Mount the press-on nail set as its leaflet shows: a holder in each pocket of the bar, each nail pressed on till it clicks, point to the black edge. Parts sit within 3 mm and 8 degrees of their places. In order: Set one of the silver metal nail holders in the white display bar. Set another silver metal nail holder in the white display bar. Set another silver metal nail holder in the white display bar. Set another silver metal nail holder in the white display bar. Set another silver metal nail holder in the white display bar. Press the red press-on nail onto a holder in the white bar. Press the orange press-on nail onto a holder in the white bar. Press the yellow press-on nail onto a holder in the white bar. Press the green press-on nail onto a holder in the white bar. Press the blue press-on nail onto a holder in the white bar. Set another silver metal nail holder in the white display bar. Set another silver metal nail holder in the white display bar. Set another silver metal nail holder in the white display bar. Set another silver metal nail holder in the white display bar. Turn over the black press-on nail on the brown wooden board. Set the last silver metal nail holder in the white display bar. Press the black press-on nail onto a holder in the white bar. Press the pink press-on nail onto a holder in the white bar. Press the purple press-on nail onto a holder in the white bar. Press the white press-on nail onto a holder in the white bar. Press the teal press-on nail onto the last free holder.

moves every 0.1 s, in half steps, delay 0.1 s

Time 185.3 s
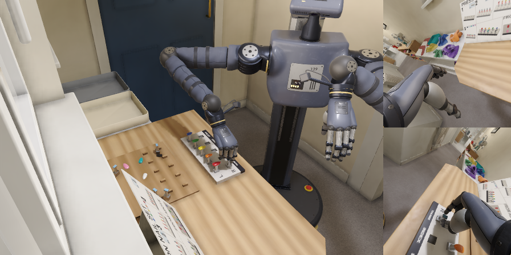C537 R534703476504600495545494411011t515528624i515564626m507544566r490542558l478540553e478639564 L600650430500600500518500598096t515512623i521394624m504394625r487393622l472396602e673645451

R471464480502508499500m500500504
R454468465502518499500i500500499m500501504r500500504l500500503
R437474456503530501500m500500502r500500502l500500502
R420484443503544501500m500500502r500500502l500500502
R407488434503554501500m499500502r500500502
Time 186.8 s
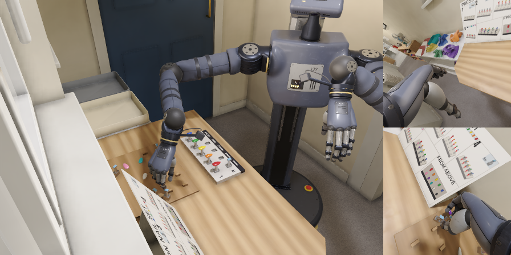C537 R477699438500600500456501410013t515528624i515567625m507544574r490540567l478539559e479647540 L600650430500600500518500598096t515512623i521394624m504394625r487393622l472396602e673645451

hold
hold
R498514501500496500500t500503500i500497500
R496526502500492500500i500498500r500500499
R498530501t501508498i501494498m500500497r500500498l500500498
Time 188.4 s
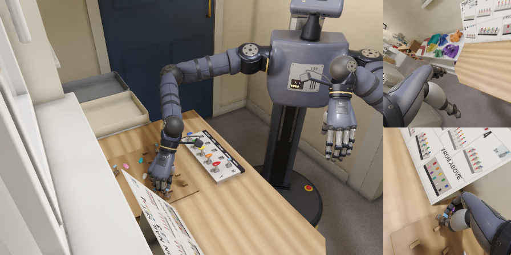C537 R477705438500600500459500409001t515536624i516560625m506543574r490540566l479539559e479649540 L600650430500600500518500598096t515512623i521394624m504394625r487393622l472396602e673645451

hold
Rt501503499i501497499
Rt501507497i501493497m500500498r500500498l500500499
Rt501511496i502489496m500500497r500500497l500500497
Rt501511496m500500497
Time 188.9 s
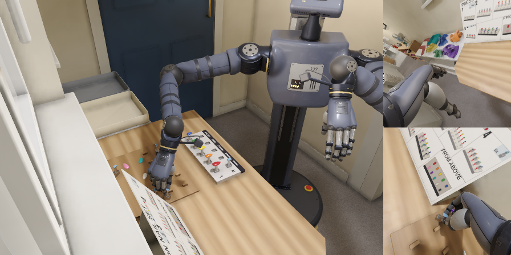C537 R477705438500600500459500409000t515538624i516558625m506544572r490540564l479540558e479649540 L600650430500600500518500598096t515512623i521394624m504394625r487393622l472396602e673645451

Rt501511496m500500497r500500497l501501498
Rm500500497r500500497l501501498
Rm500500497r500500497l501501498
hold
Rm500500497r500500497l500500498
R500496500
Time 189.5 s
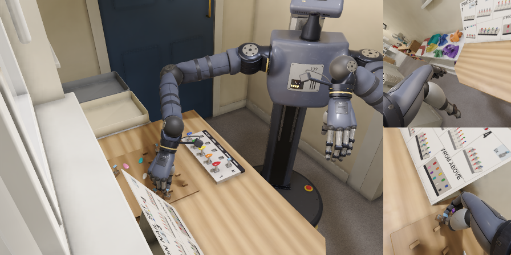C537 R477705438500600500459500409000t515538624i516558625m507544568r491540560l479541554e479649540 L600650430500600500518500598096t515512623i521394624m504394625r487393622l472396602e673645451

R498480501m500500497r499501498l500500498
R499460503
R502448510i501489496m500501498r500501499l500501499
R507446521500498500500
R513450540504492498500i502489496m500501499r500501499l500501499
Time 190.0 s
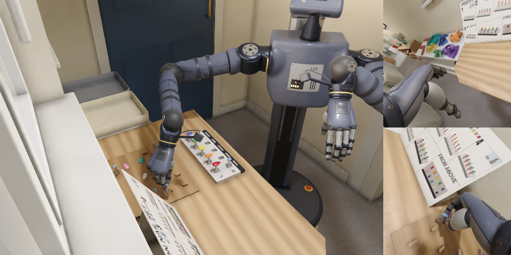C537 R477697439500600500459500409000t515538624i516558625m507545564r490541557l479541552e478646543 L600650430500600500518500598096t515512623i521394624m504394625r487393622l472396602e673645451

R520454557505488498500
R527466571509480496500
R532478582511472495500r499501499
R538488597514466492500
R541496609516462491500
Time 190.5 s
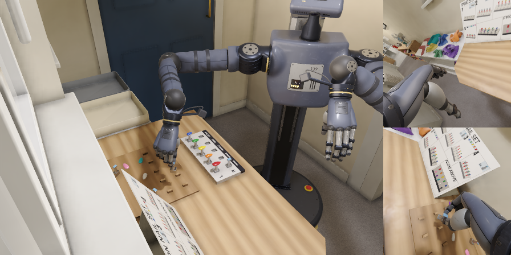C537 R484687458502600507477507403000t515538624i516558625m507545563r490542556l478542551e477639560 L600650430500600500518500598096t515512623i521394624m504394625r487393622l472396602e673645451

R542502615517458488500
R542504615518458486500
R544502614517458484500e519476577
R544500614514458483500e524478575
R544502616514460483500
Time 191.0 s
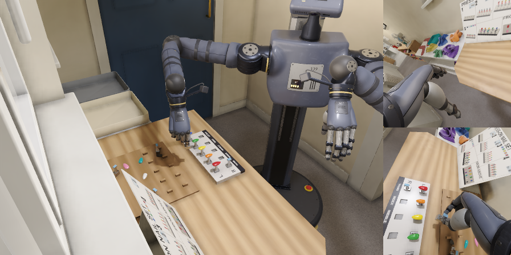C537 R497687489507597523517521404000t515538624i516558625m507545563r490542556l478542551e482630582 L600650430500600500518500598096t515512623i521394624m504394625r487393622l472396602e673645451

R544510616514462483500
R539518599511470484500
R531528580509482490500
R521536558506490493500
R512542538
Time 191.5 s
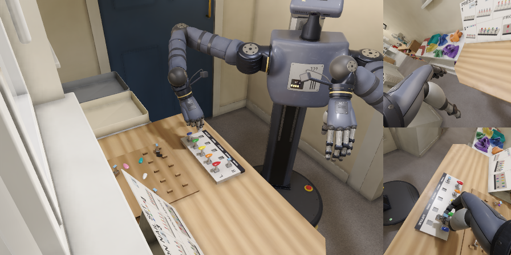C537 R507692516511593534544526414000t515538624i516558625m507545563r490542556l478542551e490624597 L600650430500600500518500598096t515512623i521394624m504394625r487393622l472396602e673645451

R506542519502498499500
R503536507
R500522500
Re498508501
hold
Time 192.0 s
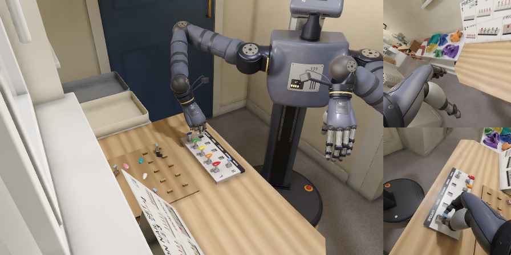C537 R508701520511593535545527415000t515538624i516558625m507545563r490542556l478542551e490624596 L600650430500600500518500598096t515512623i521394624m504394625r487393622l472396602e673645451

hold
R498508501501500497500
R495514498
R493514499501500497500
R495508498
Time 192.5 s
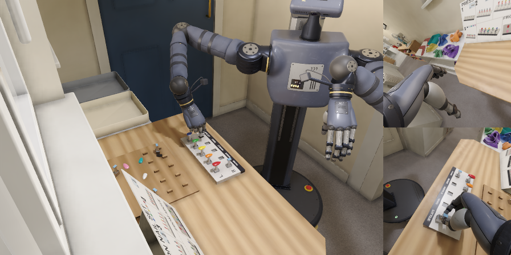C537 R508702520513593536546526415000t515538624i516558625m507545563r490542556l478542551e489625595 L600650430500600500518500598096t515512623i521394624m504394625r487393622l472396602e673645451

R497504497
R496502495
R498500496494500501500
R503500501484500503500t502511497r500501500
R506500513472500506500
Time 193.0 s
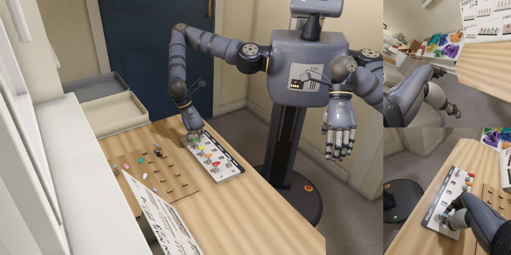C537 R507704519513594532546523414000t515538624i516558625m507545563r490542556l478542551e490624597 L600651430500600500518500598096t515512623i521394624m504394625r487393622l472396602e673645451

R508500523462500508500
R507502525458500508500
R506504524461500506500
R505506517476500504500
R504508509487500501500
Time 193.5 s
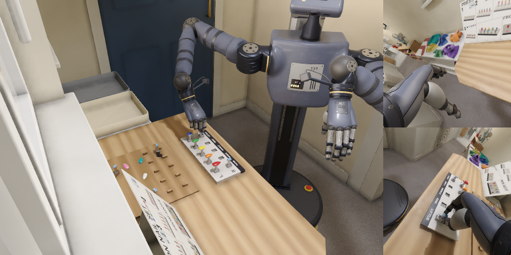C537 R508705523506600500545497411000t515538624i516558625m507545563r490543556l478542551e505625615 L600650430500600500518500598096t515512623i521394624m504394625r487393622l472396602e673645451

R502506504
R498502501500500500500
hold
R500502500
Rt502508497i501492497
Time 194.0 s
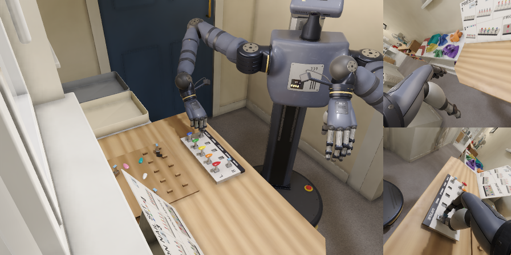C537 R508705524505600496545494411000t515538624i516558625m507545563r490543556l478542551e506626616 L600650430500600500518500598096t515512623i521394624m504394625r487393622l472396602e673645451

R501502502t500503499i500497499
Rt500499500i500501500
Rt500498500i500502500
R500500500t500496500i500503500
R500498500t500496500i500504500
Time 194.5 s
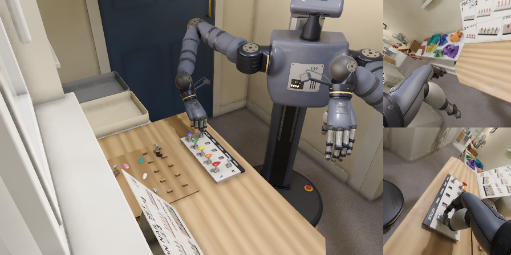C537 R508706524505600497545494411002t515536624i516561625m507545563r490543556l478542551e506626616 L600650430500600500518500598096t515512623i521394624m504394625r487393622l472396602e673645451

R499494498t500492500i499506500m500498503r500498503l501498502
R499480498t500493500i499504500m500499503r500498506l500499503
R498466495m500499507r500498506l501498505
R490460482500502500500m500500505r500500502l500499503
R484462468500506500500r500500502
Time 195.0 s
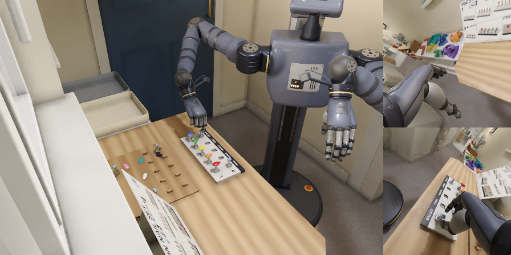C537 R508700523505600497545494411012t515528624i515567625m507543569r490540562l479540555e506625616 L600650430500600500518500598096t515512623i521394624m504394625r487393622l472396602e673645451

R473470449502514499500m500500502r500500502l500500502
R465476430503524501500m499500502e455492452
R457482412503538501500m499500502r500500502e448486436
R454488400503548501500m500500502r500500502l500500502e444480422
R452494395503554503500m500500502e443488409
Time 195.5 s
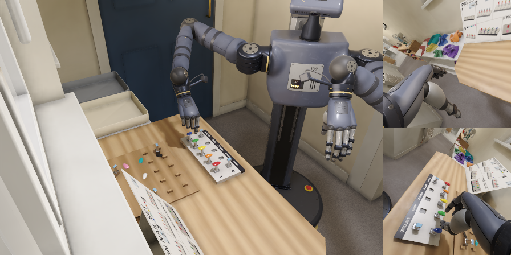C537 R498693505505600498523497403013t515527624i515567625m506543572r490540565l478540558e494622601 L600650430500600500518500598096t515512623i521394624m504394625r487393622l472396602e673645451

R450498391503556503500m500500502e444510407
R449500389501556502500e448534407
R448498385502558504500e451556399
R446498386502558504500e460566389
R445500384501558506500
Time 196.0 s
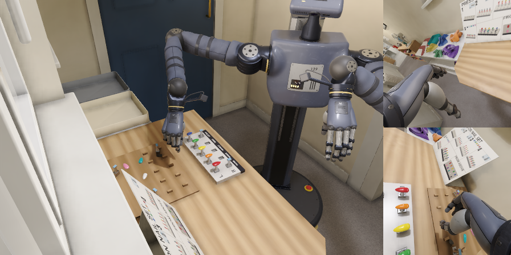C537 R484693475503600500471501404013t515527624i515567625m506543574r490541566l478540559e480632574 L600650430500600500518500598096t515512623i521394624m504394625r487393622l472396602e673645451

R446504386501556506500
R446504386500550504500
R450512397502534504500
R458518414502518504500
R473522444
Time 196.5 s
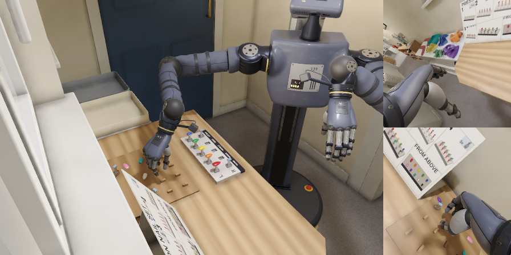C537 R470695445501600500434501425013t515527624i515567625m506543574r490541566l478540559e478647542 L600650430500600500518500598096t515512623i521394624m504394625r487393622l472396602e673645451

R486524473
R495518493
hold
hold
hold
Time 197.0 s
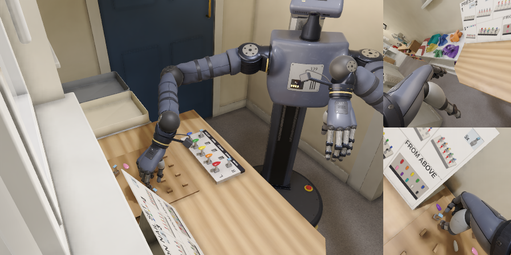C537 R467699439500600500433500426013t515527624i515567625m506543574r490541566l478540559e479650539 L600650430500600500518500598096t515512623i521394624m504394625r487393622l472396602e673645451

R500510491500502500500t500503500i500497500
R502522484i500497499l501500500
R503530488t500508498i501493498m500500498r500500498l501500498
R502528495t500501500i500499500m500501500r500499500l501500500
R502516499t500503499i500496500m500500499r500500499l500499500
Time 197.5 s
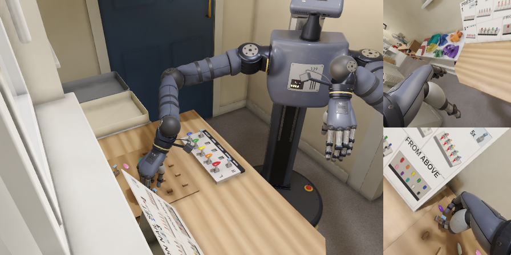C537 R467704437500600500433500426005t515533623i516562624m506543573r490540565l479540558e480652536 L600651430500600500518500598096t515512623i521394624m504394625r487393622l472396602e673645451

Rt501506498i501493498m500500497r500500497l500500498
Rt500499500i500501500m500500501r500500501l500500501
Rt499496502
Rt499496501
Rt500503500i500497500m500500499r500500499l500500499
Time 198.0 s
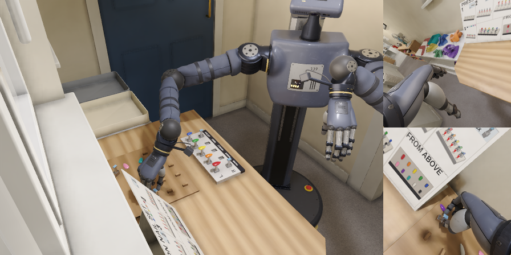C537 R467705437500600500433500426006t515532624i516562625m506543574r490540566l479539559e480652536 L600650430500600500518500598096t515512623i521394624m504394625r487393622l472396602e673645451

Rt500503500i499500501m500500501r500501500l501500500
Rt500504501i500498501m500500501r500500501
Rt500503501i500497501m500500501r500500501l500500501
Rt500505500i501495500
Rt500506500i501493500
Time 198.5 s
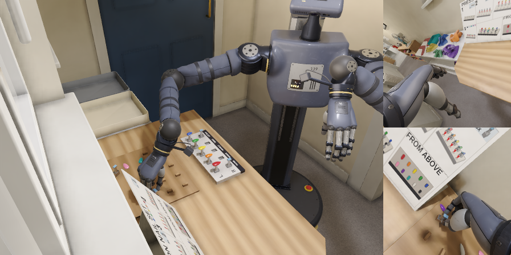C537 R467705437500600500433500426001t515536625i516559626m506543575r490540566l479539560e480652536 L600650430500600500518500598096t515512623i521394624m504394625r487393622l472396602e673645451

Rt500503499i500496499
Rt501507497i501492497m500500498r500500499l500500499
Rt501512495i502489495m500500497r500500497l501500497
Rt502513495i502488495m500500497
Rm500500497r500500497l501501497
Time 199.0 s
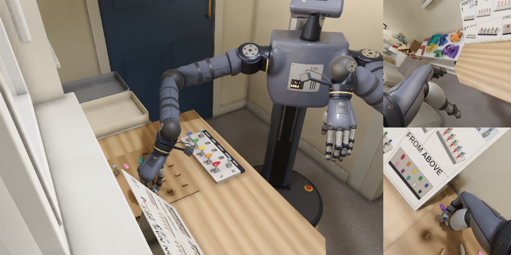C537 R467705437500600500433500426000t515537624i516557626m506544572r490540564l479539558e480652536 L600650430500600500518500598096t515512623i521394624m504394625r487393622l472396602e673645451

Rm500500497r500500497
Rm500500497r500500497l500500498
Rt501512496m500500497r500500497l500500498
R500496500
R500478500m500500497r500501497l500501498
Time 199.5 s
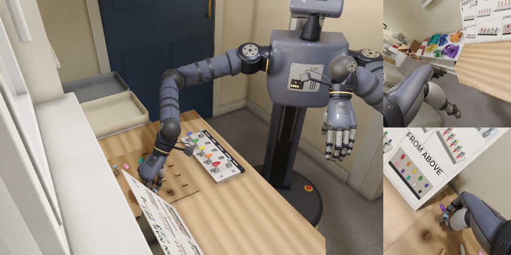C537 R467705437500600500433500426000t515537624i516557625m507544568r490540560l479540554e480652536 L600650430500600500518500598096t515512623i521394624m504394625r487393622l472396602e673645451

R503458501
R510450507m500500497l500501498
R516448512500498500500t502512496m500500497r500501498e494480511
R530452524504490498500e492474521
R545460537507480497500
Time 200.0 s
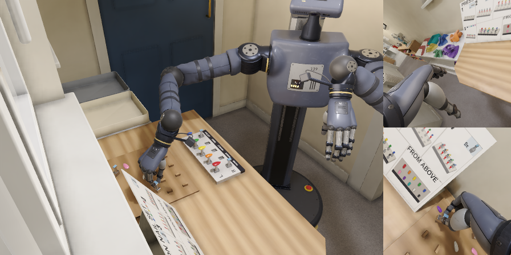C537 R470694439500600500434500425000t515537624i516557625m507544563r490541557l478541552e479647539 L600650430500600500518500598096t515512623i521394624m504394625r487393622l472396602e673645451

R560470546511468495500m500501499r499502499l500501499
R568478551512456493500
R572488556514450492500
R576494558515450489500
R577498560514450487500
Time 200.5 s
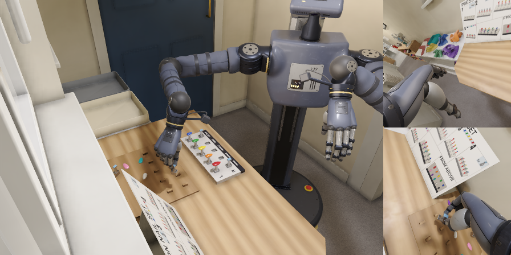C537 R488688453503599512465512407000t515537624i516557625m507545562r490543555l478542551e477643549 L600650430500600500518500598096t515512623i521394624m504394625r487393622l472396602e673645451

R577500560513448485500
R577498560512448484500
R575498561513450481500
R576502558513452479500
R575508557511452480500
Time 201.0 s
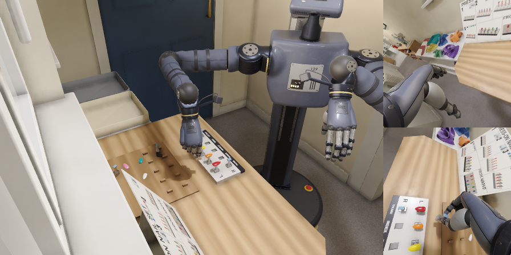C537 R509687470508596526514525404000t515537624i516557625m507545562r490543555l478542551e477640556 L600650430500600500518500598096t515512623i521394624m504394625r487393622l472396602e673645451

R572516554509458481500
R566522550508468483500
R552534538506480489500
R536542528504490494500
R520544515
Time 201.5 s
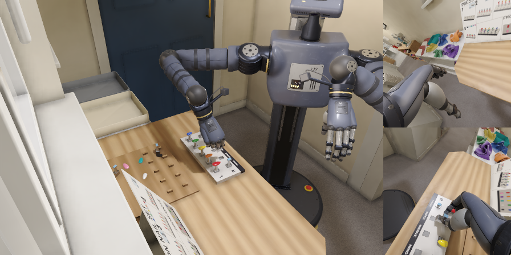C537 R526694482512593535545527415000t515537624i516557625m507545562r490543555l478542551e477641558 L600650430500600500518500598096t515512623i521394624m504394625r487393622l472396602e673645451

R507540506
R503524501
hold
hold
hold
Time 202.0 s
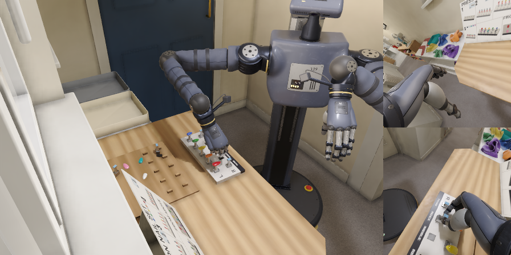C537 R528700484512593536546527415000t515537624i516557625m507545562r490543555l478542551e477642558 L600650430500600500518500598096t515512623i521394624m504394625r487393622l472396602e673645451

R499506503496502502500
R499514503
R499514503
R497510499498500501500
R495506498
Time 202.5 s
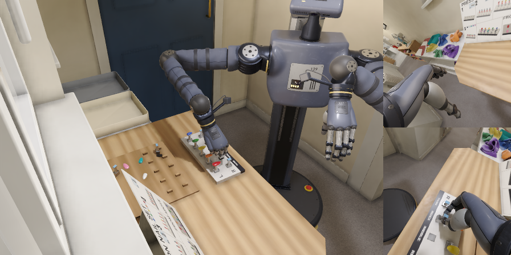C537 R528703484512593534545526414000t515537624i516557625m507545562r490543555l478542551e477641559 L600650430500600500518500598096t515512623i521394624m504394625r487393622l472396602e673645451

R494502496
R499498498494500501500
R503498503484500503500
R506500513472500506500
R507502521461500506500
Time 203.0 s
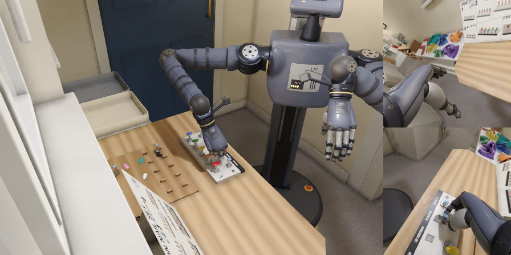C537 R527704484510596526544519412000t515537624i516557625m507545562r490543555l478542551e478638565 L600651430500600500518500598096t515512623i521394624m504394625r487393622l472396602e673645451

R507504525458500508500
R506504524461500506500
R505506517475500502500
R504506509487500501500
R502504504
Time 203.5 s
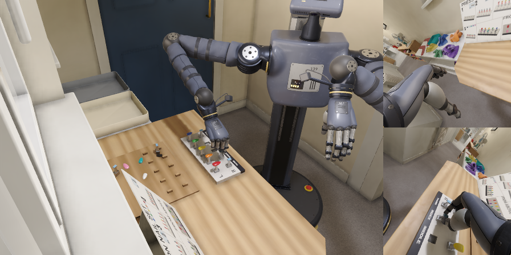C537 R528705488504600495544494410000t515537624i516557625m507545562r490543555l478542551e481628577 L600650430500600500518500598096t515512623i521394624m504394625r487393622l472396602e673645451

hold
hold
hold
R500502500t501506498i501494498
Rt500501500i500499500
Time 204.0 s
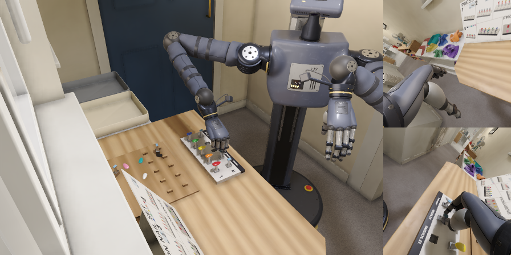C537 R528705488504600494544493410000t515537624i516557625m507545562r490543555l478542551e481628577 L600650430500600500518500598096t515512623i521394624m504394625r487393622l472396602e673645451

R500502500t500498500i500501500
R500500500t500497500i500502500
Rt500496500i499503500
R499494498t500492500i499507500m500500502r500499502l500499501e500504504
R497480499m500497504r501496504l501497503e503502512
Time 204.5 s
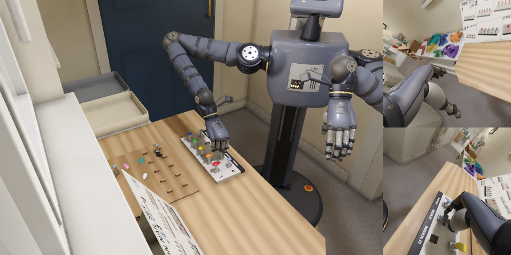C537 R528705488504600494544493410005t515533624i515561626m507545562r490543556l478542551e481628577 L600650430500600500518500598096t515512623i521394624m504394625r487393622l472396602e673645451

R494468501m500500505r500499505l501497504
R483464505501494502500m500498506r500499503l501499506
R466464506501488502500m499500507r500501505
R450472506501476502500l500500503
R444478507501464502500m500501503l500500502
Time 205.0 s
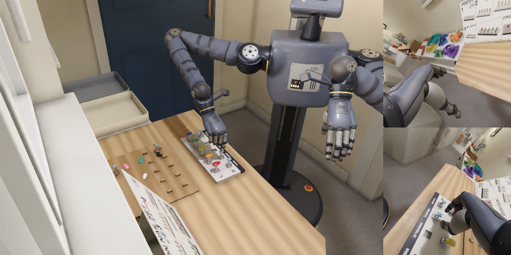C537 R523697489503600495550494413012t515527624i515567626m506543572r490541563l479539558e483625583 L600650430500600500518500598096t515512623i521394624m504394625r487393622l472396602e673645451

R436482508502452504500m500501502r500500502e498518505
R424488511500440504500e493530488
R414490514500432504500r500499501
R409496512502426504500r500499501
R406500509503424503500
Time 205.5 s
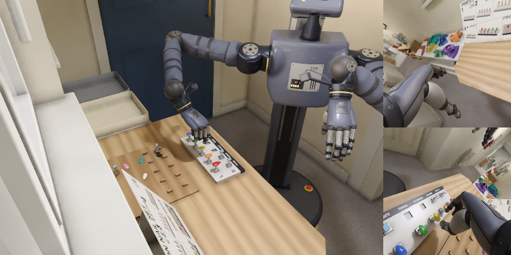C537 R502693493502600496587496450013t515527624i515567626m506544574r490541566l478539559e481631578 L600650430500600500518500598096t515512623i521394624m504394625r487393622l472396602e673645451

R406502509504426505500
R406502509502426505500
R403504512504426505500
R403508512504436505500
R411518511504460505500
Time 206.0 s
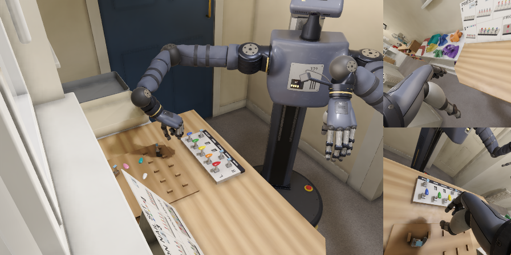C537 R476693496502600498598499517013t515527624i515567626m506544574r490540566l478539559e477639559 L600650430500600500518500598096t515512623i521394624m504394625r487393622l472396602e673645451

R430524509504480505500
R458528508
R480524504
R493514503
hold
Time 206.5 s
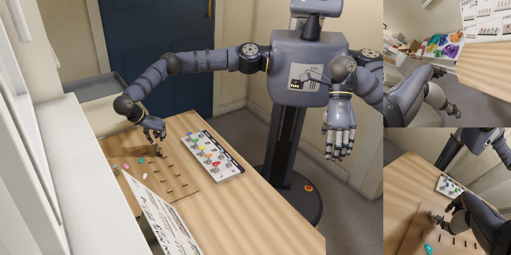C537 R462699498501600500595499531013t515527624i515567626m506544574r490540566l478539559e477642553 L600650430500600500518500598096t515512623i521394624m504394625r487393622l472396602e673645451

hold
hold
R502512504500514500500t500501500i500497500
R501524506500528500500t501506499i501493498m500500499r500500499
R501528506500522500500t500503500i500497500m500500501r499500500
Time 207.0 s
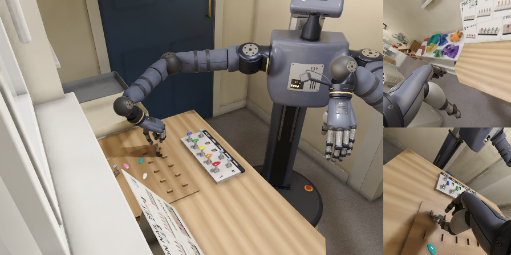C537 R462702499500600500598500521010t515529624i515563625m506544574r490540566l478539559e477642556 L600650430500600500518500598096t515512623i521394624m504394625r487393622l472396602e673645451

R500526504t500503499i500497499m500499500
R501518502t500499501i500502501m500500501r500500501
hold
hold
hold
hold
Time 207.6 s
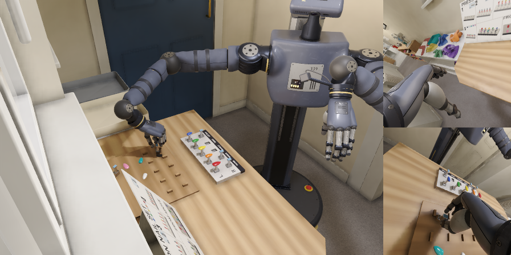C537 R462706499500600500598500517009t515530625i516564626m506544575r490540566l478539559e477642556 L600650430500600500518500598096t515512623i521394624m504394625r487393622l472396602e673645451

hold
Rt500507500i500494500
hold
Rt500507500i501493500
Rt500506500i501493500
Rt500504498i501495498m500500499r500500499
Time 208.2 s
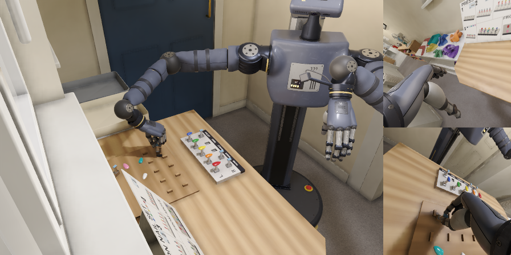C537 R462706499500600500598500517000t515536625i516558627m506544575r490540566l478539559e477642556 L600650430500600500518500598096t515512623i521394624m504394625r487393622l472396602e673645451

Rt501508496i501491496m500500498r500500498l501500499
Rt501513495i502488495m500500497r500500497l501500497
Rm500500497r500500497
Rm500500497r500500497l501500498
Rm500500497r500500497l500500498
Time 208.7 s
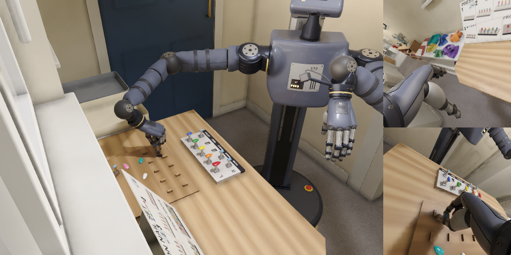C537 R462706499500600500598500517000t515537624i516557626m506544571r490540563l479539556e477642556 L600650430500600500518500598096t515512623i521394624m504394625r487393622l472396602e673645451

Rm500500497r500500497l500500498
hold
Rt502511496m500500497r500501497l500501498
R500488500
R500466500m500500497r500501498l500501498
R505450502
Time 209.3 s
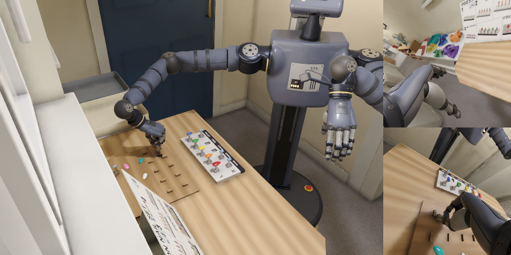C537 R462704499500600500598500517000t515537624i516557626m506544566r490541558l479541553e477641557 L600650430500600500518500598096t515512623i521394624m504394625r487393622l472396602e673645451

R515446504500504500500m500501497r500501498l500501498
R525452507502510499500
R534458507505520498500
R544468507510532498500r499502499
R556476508513542499500
